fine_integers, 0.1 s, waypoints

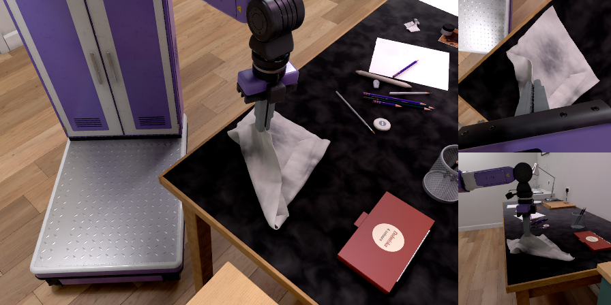R 340 490 835, 0 0 -100, -34 94 0, 3. Camera 920 382 1436, -64 4 -77, 5 100 1
34039,48950,83534,-5465,30897,-56,276

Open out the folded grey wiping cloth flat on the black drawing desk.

34786,46047,85324,-4228,31089,-77,574
